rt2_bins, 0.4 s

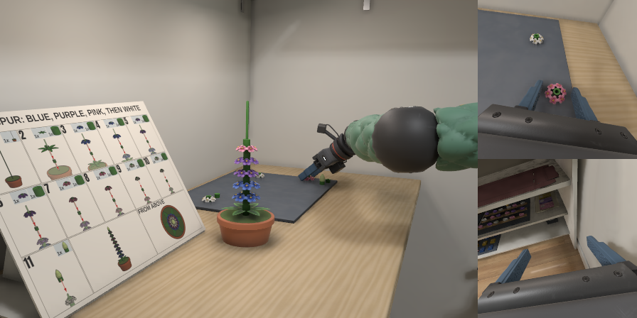R 454 -243 565, 84 0 -54, 0 -100 0, 110. L 948 -134 785, 75 -15 -65, -19 -98 0, 56. Base. Camera 492 1173 1082, 46 -87 -18, -88 -47 1

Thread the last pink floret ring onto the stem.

0 128 128 128 128 128 128 0 128 128 128 128 128 128 174 128 128 128
